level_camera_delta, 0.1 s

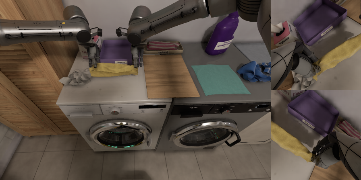R 2 431 543, -1 92 -39, -1 39 92, 0, tips 18 48 132, 25 63 135, 6 60 134, -11 57 131. L -209 430 542, 0 92 -39, 0 -39 -92, 0, tips 18 -47 133, 25 -62 136, 6 -59 135, -11 -54 132. Base. Head 0 49. Camera 547, 0 76 65, 100 0 0

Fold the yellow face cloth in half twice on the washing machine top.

R499499499501500500500t501512495i498489496m501497499r500500500 L499499499500500500501t501486494i498513495m500504498r500500500 B500500500
